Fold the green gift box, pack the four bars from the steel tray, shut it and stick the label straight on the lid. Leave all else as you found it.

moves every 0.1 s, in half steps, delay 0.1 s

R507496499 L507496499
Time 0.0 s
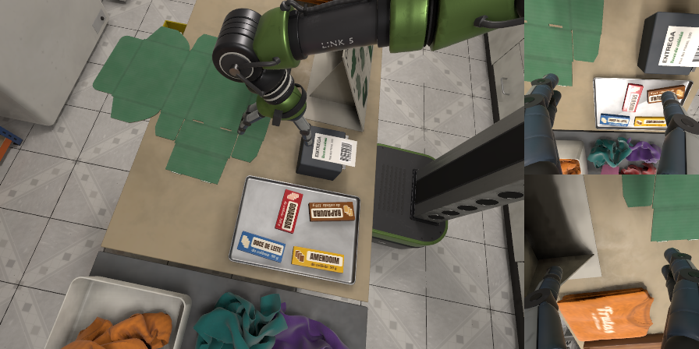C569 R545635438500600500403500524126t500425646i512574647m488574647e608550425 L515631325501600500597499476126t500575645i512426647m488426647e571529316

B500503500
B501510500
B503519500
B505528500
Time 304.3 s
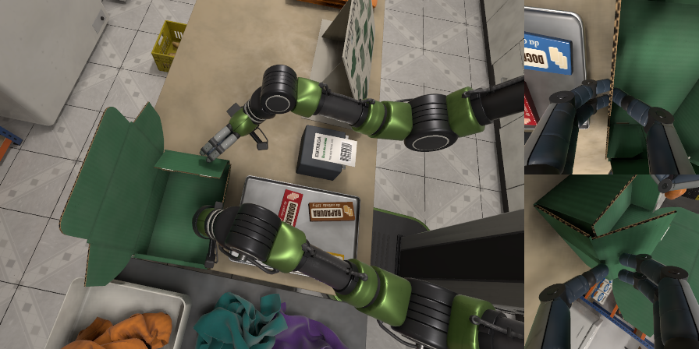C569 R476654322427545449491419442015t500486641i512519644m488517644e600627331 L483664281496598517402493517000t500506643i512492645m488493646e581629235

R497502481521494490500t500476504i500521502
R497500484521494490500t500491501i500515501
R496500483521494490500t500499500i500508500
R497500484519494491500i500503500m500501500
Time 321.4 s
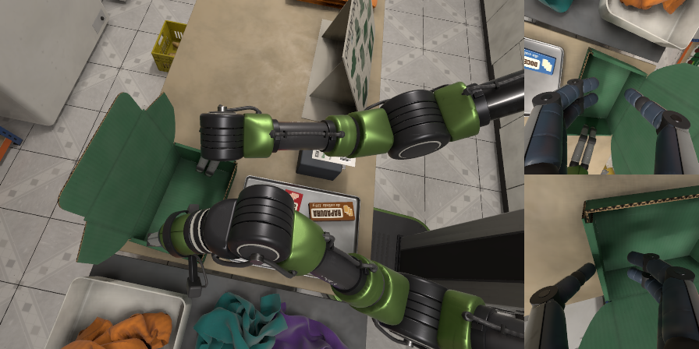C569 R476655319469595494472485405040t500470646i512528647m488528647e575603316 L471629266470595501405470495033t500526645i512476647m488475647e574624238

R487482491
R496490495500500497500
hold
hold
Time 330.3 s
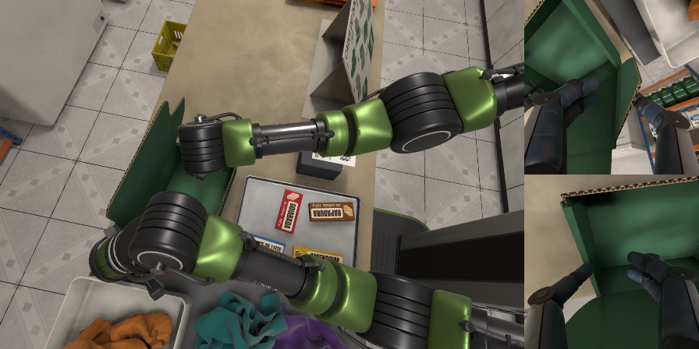C569 R472653316473596499471491405043t500468646i512528647m488528647e567590313 L448631266473593523418490443034t500526646i512476647m488475647e555608239

Rt500504502
Rt500505502
Lt500495499
Rt500505502 L501504507504496499500
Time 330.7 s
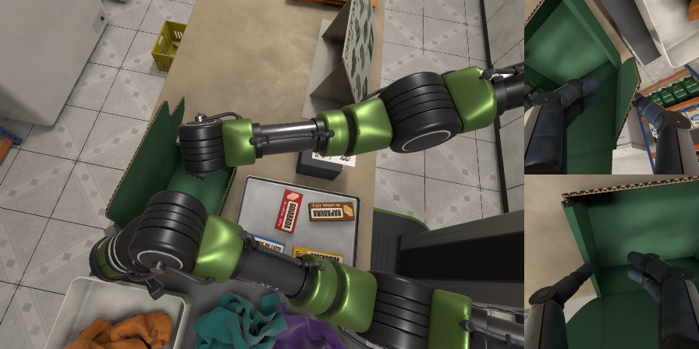C569 R472653317473596499471491405042t500469646i512528647m488528647e567590313 L448631266473593523418490443033t500526645i512476647m488475647e555608239

R505550490t500505501 L505504509510490496500
Rt500506501 L508504512513484494500
R506550489 L507502515516482494500
R505550488 L507500518516480494500
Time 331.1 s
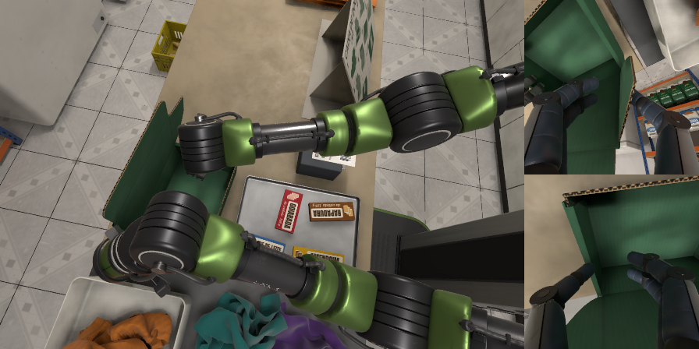C569 R472653317473596499471491405041t500469646i512528647m488528647e567590313 L449631267473592527422495437034t500526645i512476647m488475647e555608239

Rt500506501 L506498519516480494500
L504498520516480494500
R504550489t500507501 L504500520517482496500
R504548489 L504500520517482496500
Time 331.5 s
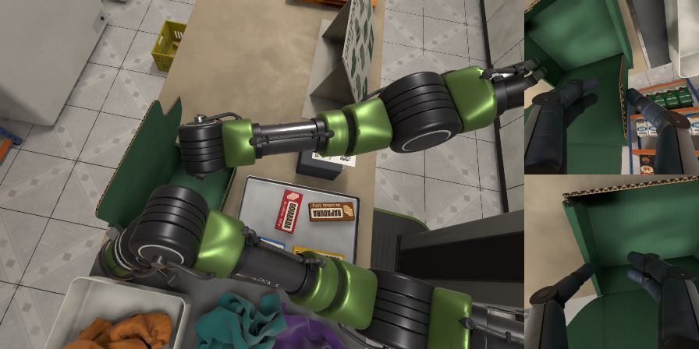C569 R472653316473596500471491405041t500470646i512528647m488528647e567590312 L451630270472590532431504428034t500526645i512476647m488475647e555608240

R504548489 L503500519516482494500
R504548489 L503500519518480493500
Rt500507500 L503500519518480493500
Rt500508500 L506500519516482494500
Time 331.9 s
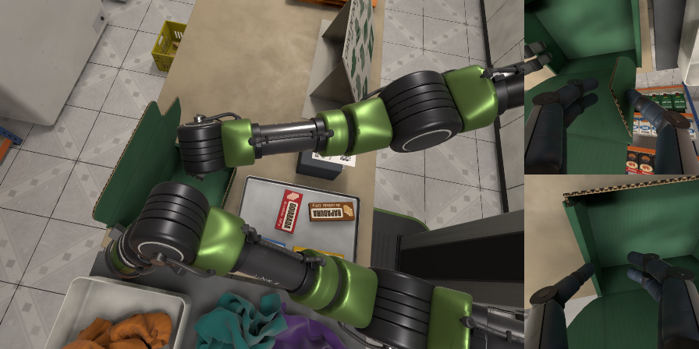C569 R472653316473596499471491405041t500470646i512528647m488528647e566589312 L452630273470587538441515421033t500525645i512476647m488475647e555607240

L507500518515482495500
R504548486 L504498517515482495500
L500496518516482494500t500497500
Rt500508501 L496496514512486495500
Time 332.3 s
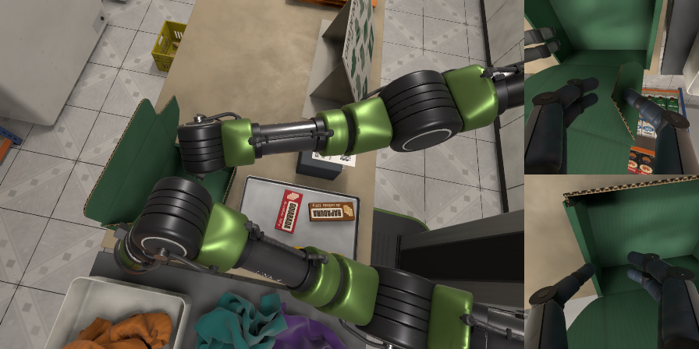C569 R472653316473596499471491405041t500470645i512528647m488528647e566589312 L453629276468584543451524416031t500524645i512476647m488475647e555608241

Lt500498500
Lt500499500
hold
Rt500509501
Lt500500499
L493502504
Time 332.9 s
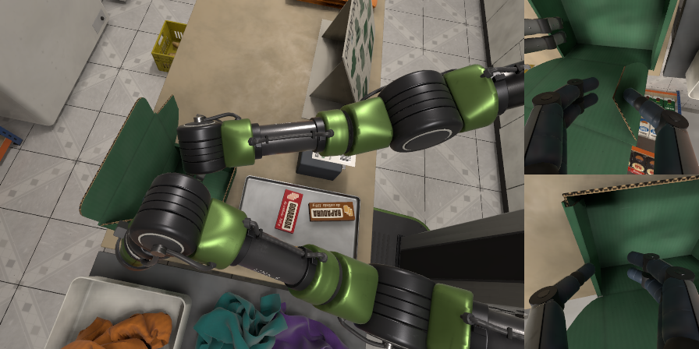C569 R472653316473596499471491405041t500470646i512528647m488528647e566589312 L453628278467583544455528415032t500524646i512476647m488475647e555607241

R506550489 L488498510
R505550490t500510500 L482496516
L476496518t500499500
L473496518
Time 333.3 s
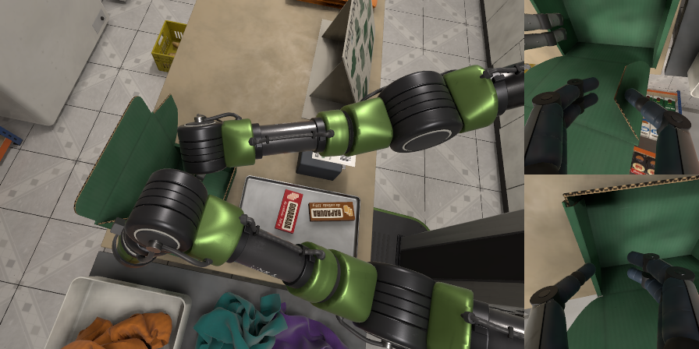C569 R472653316473596499471491405040t500471646i512528647m488528647e566589312 L451628279467583544455528415034t500526645i512476647m488475647e554605242

R504548489 L472496516
R504548489 L471498515
R504548489 L469500516
R504548489 L475502514
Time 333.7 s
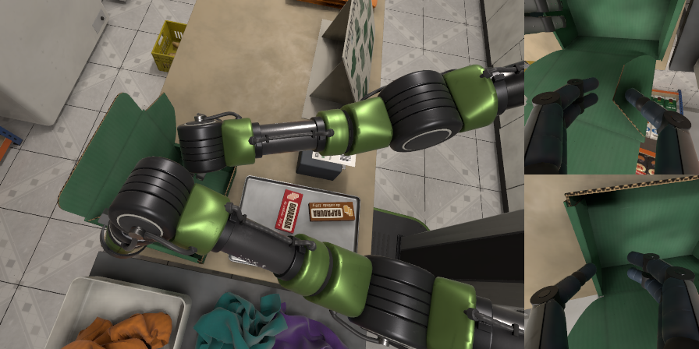C569 R472653317473596499471491405039t500472645i512528647m488528647e566589312 L447626282467583544455528415034t500526645i512476647m488475647e550600244

Lt500499500
Rt500500502
Rt500496503
Rt500494504
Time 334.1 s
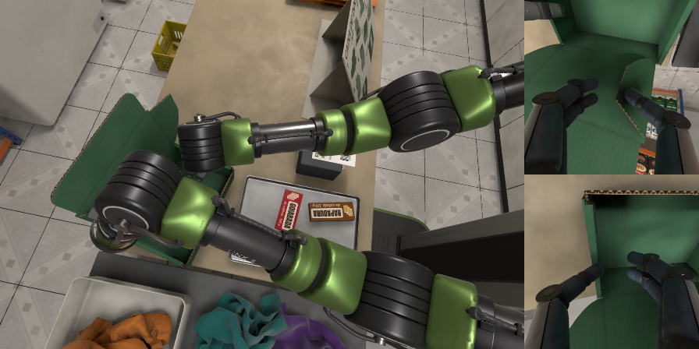C569 R472654316472596498471490405030t500481643i512528647m488528647e567590313 L444626284467583544456528415034t500526645i512476647m488475647e548596245

Rt500492504 Lt500498500
R508544493t500490504 L499504493
Rt500488505 L504504483
R507544496t500487505 L506506476
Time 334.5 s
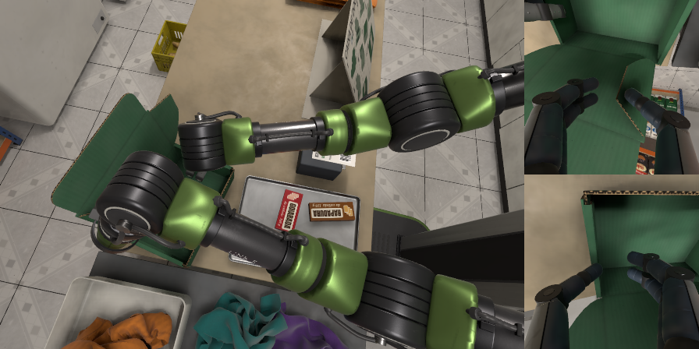C569 R472654316472596497471489405031t500480643i512528647m488528647e567590313 L444626283467583544455528415033t500526646i512476647m488475647e548597245

R509544498t500485505 L506506474
Rt500484505 L499506472
R508544501t500482505 L495504470
R510544502t500481505 L488502471
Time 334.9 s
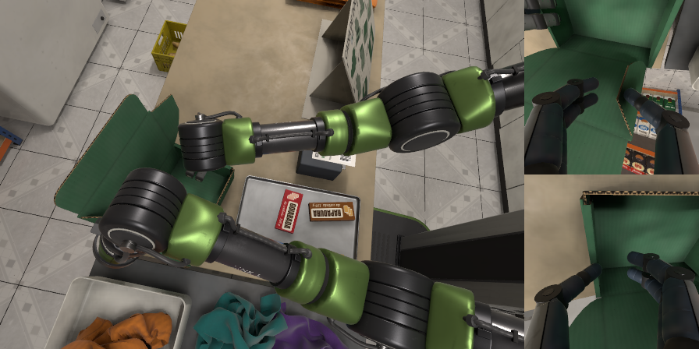C569 R472654316472596497472488405032t500479644i512528647m488528647e567590313 L446627278467583544456528415032t500525645i512476647m488475647e550600242

R510542502t500479505 L482500473t500501500
R508540503t500478505 L478500474
Rt500476505 L479500476
R510538505t500476504 L485502479500500500500
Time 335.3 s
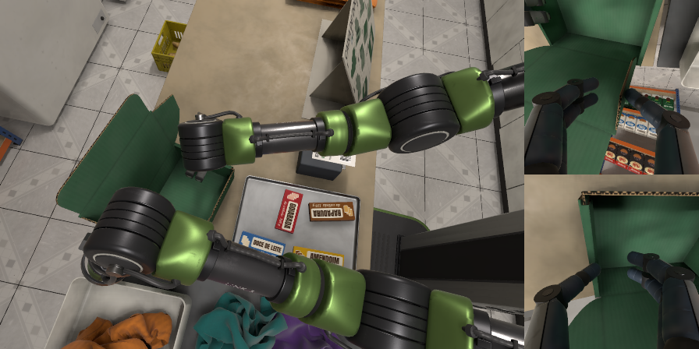C569 R472654316472596496472488405034t500477645i512528647m488528647e567591313 L443627272467583545455528415033t500526646i512476647m488475647e548599240

R510536505t500475504 L486502481
R510534505 L488502484
R507532505t500480502 L490502485
Rt500487501 L494504490
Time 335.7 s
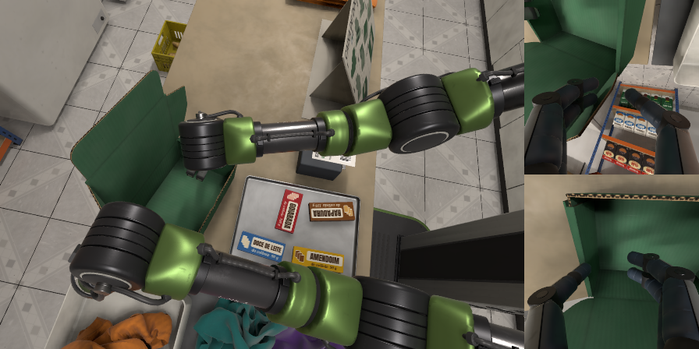C569 R473653316473596497471489405050t500461647i512528647m488528647e567591313 L441626269467583545455528415034t500526646i512476647m488474647e547598238

Rt500497501
Rt500507500
Rt500514499
Rt500516498
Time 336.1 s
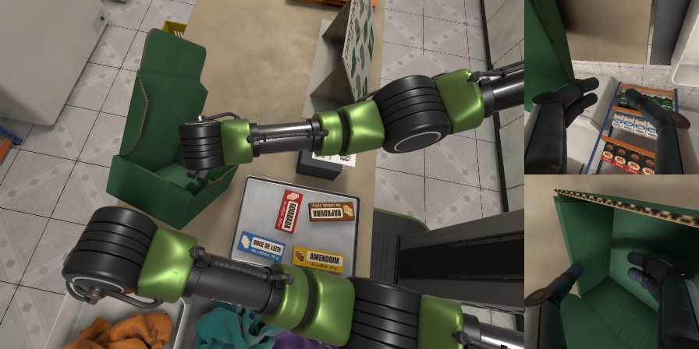C569 R472658316474596495472487405056t500455648i512528647m488528647e568593314 L439628268467583545455528415034t500526646i512476647m488475647e547598237

Rt500513498
hold
hold
R504500502
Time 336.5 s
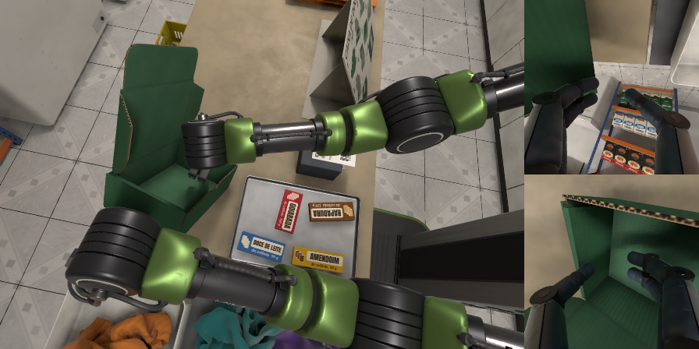C569 R473657316473596494472486405041t500470646i512528647m488528647e569594314 L440627267467583545455528415034t500526646i512476647m488475647e547599237

L503498500
R507502502
hold
hold
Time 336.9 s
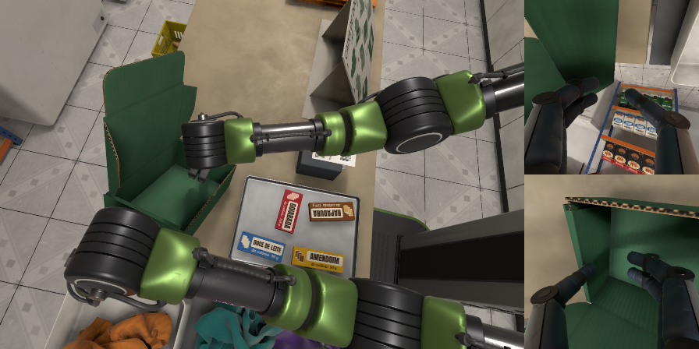C569 R473657316473596494472486405039t500471646i512528647m488528647e569594314 L440627267467583545455528415034t500526646i512476647m488475647e547599237

hold
R504498502
hold
Rt500499500 L513496497
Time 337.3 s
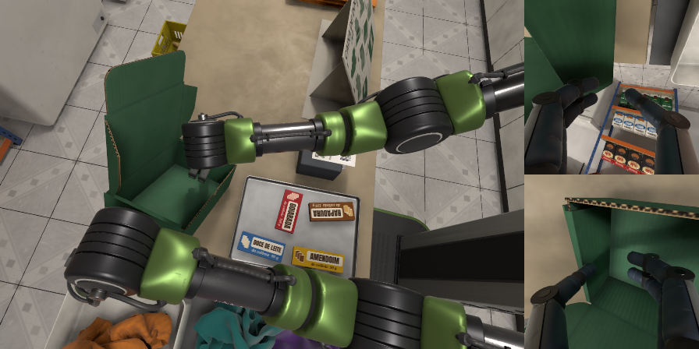C569 R473657316473596494472486405039t500471646i512528647m488528647e569594314 L440627267467583545455528415034t500526646i512476647m488475647e547599237

L532488488
L547484481
L551480477
R504498499500500503500 L552480474
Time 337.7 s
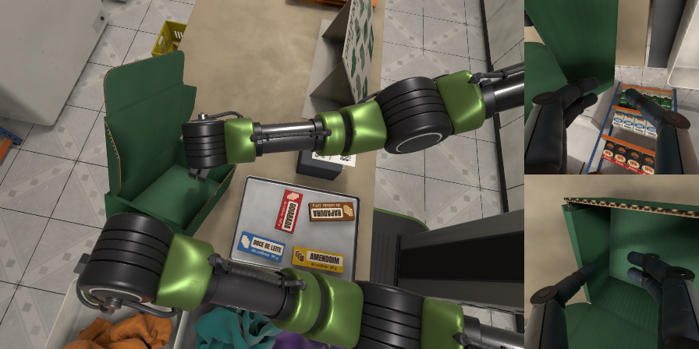C569 R473657316473596494472486405040t500471645i512528647m488528647e569594314 L445625265467583545455528415034t500526646i512476647m488475647e550603236

R502498493501502504500 L553482473
R499498490502504506500t500498500 L544486478
R497498484502506506500 L528492489
R497496484502506506500
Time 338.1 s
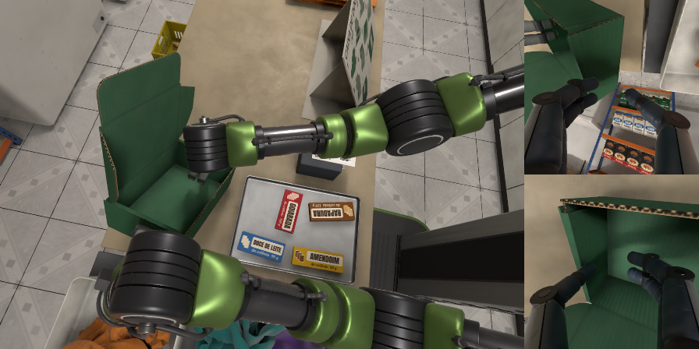C569 R472657315471595495471486405040t500471645i512528647m488528647e569595313 L453622261467583545455528415034t500526646i512476647m488475647e555609233

R497498484502506509500t500499500
R497498487502506509500 L503498500
R498500486502506509500
R497498484502506506500
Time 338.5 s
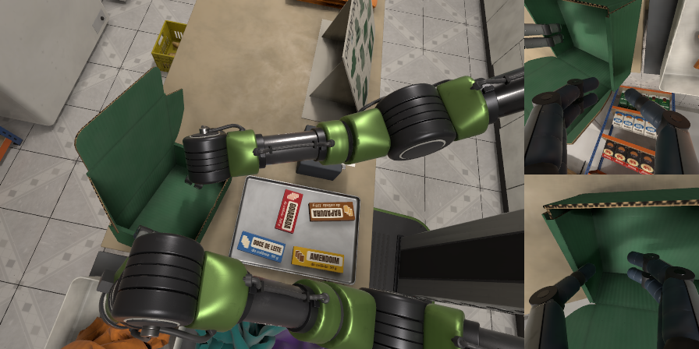C569 R471657312466594498468486406040t500471645i512528647m488528647e569595311 L454622260467583545455528415034t500526646i512476647m488475647e555610233

R497500484502504506500
R495498485502504506500
R495498485502506509500t500501500
R495498485502506509500
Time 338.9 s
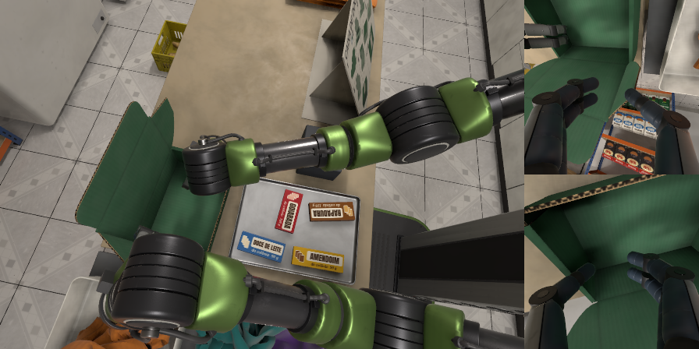C569 R469657309463593501465487407041t500470645i512528647m488528647e569593309 L454622260467583545455528415034t500526646i512476647m488475647e555610233

R497498484502506509500
R497498484502506506500e490470488
R497500484502506506500e488466486
R497502484502506506500e485462486
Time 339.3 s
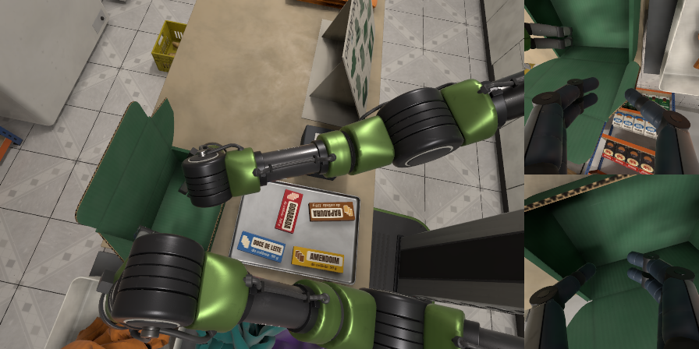C569 R468657306458591504462487408040t500471645i512528647m488528647e568591307 L454622260467583545455528415034t500526646i512476647m488475647e555610233

R497500484502506509500e485458486
R498498489e485460489
Re489472494
hold
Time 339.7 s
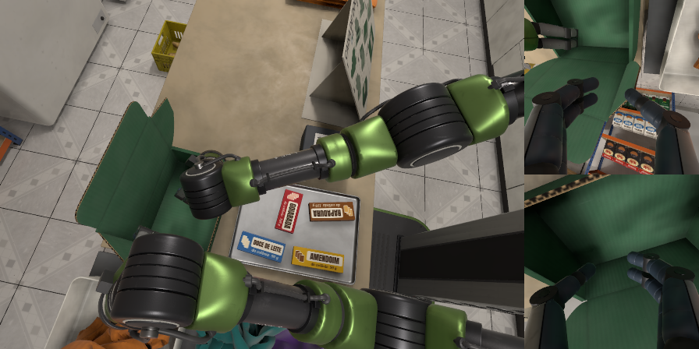C569 R466658303455589506460486409040t500471645i512528647m488528647e567585304 L454622260467583545455528415034t500526646i512476647m488475647e556609233

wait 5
L503496500
hold
hold
hold
R506498500504486499500t500505500i500495500m500495500 L498500501500502500500
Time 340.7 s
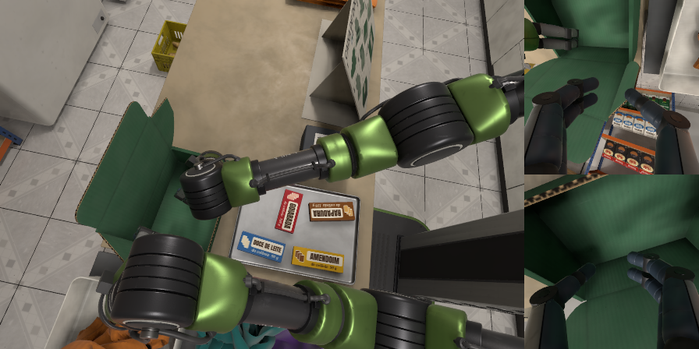C569 R466658303455589506460486409040t500471645i512528647m488528647e566585304 L454622260467583545455528415034t500526646i512476647m488475647e556609233

R506500500509472495500 L496502501498502501500
R506502500512462492500i500495500m500495500 L494504500496504501500
R504502502512460492500t500504500i500495500m500495500 L496504498
R506504500512460492500t500504500i500495500m500495500 L495504497496504501500
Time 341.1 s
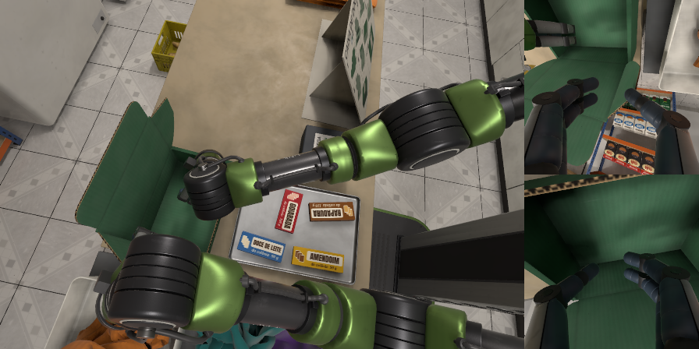C569 R466658303457590503475492403030t500476645i512523647m488523647e568589304 L453623260468584544454527415033t500526645i512476647m488475647e555609233

R506504500512460492500t500504500i500495500m500495500 L495504497
R504502499512458492500t500504500i500495500m500495500 L493504498496504501500t500501500
R503502500512458492500t500504500i500495500m500495500 L492504499
R503502503510458494500t500504500i500495500m500495500 L492502499494504502500
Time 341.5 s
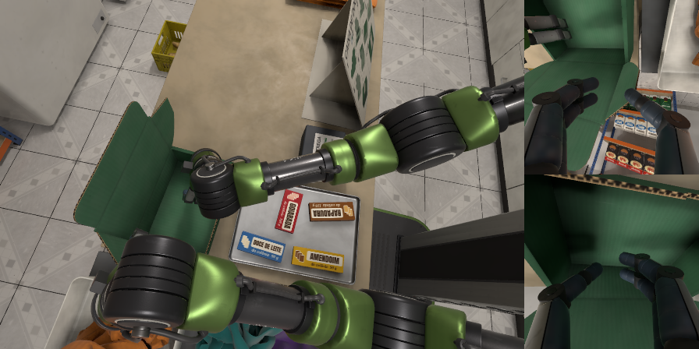C569 R466660302462592500501500400019t500481645i512517647m488517647e571594305 L451624259468585543452525416034t500526645i512476647m488475647e554608233

R503504503510460494500t500504500i500495500m500495500 L492502499
R504504502513460494500t500504500i500495500m500495500 L493502498497504503500
R504502499513460494500t500504500i500495500m500495500 L493502498497502503500
R504502499512460492500t500504500i500495500m500495500 L492502497496502501500
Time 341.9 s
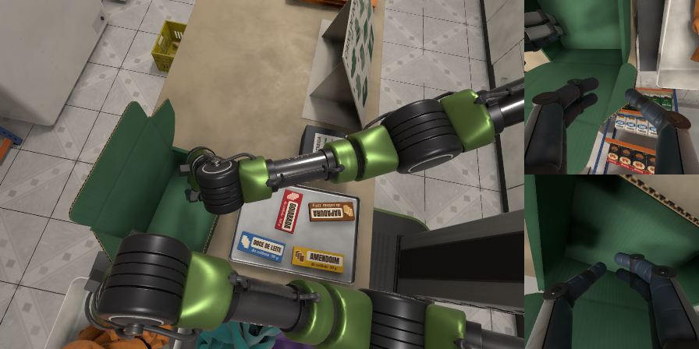C569 R466661303467594498526507404009t500486645i512511647m488511647e573598307 L449625259468585542450522416034t500526645i512476647m488475647e554607233

R502500499510460494500t500504500i500495500m500494500 L492502497496504501500
R503502500510460494500t500504500i500495500m500495500 L490502498496504501500
R503502500512458492500t500504500 L492504499496504501500
R501502502512458492500t500504501 L492502499496502501500
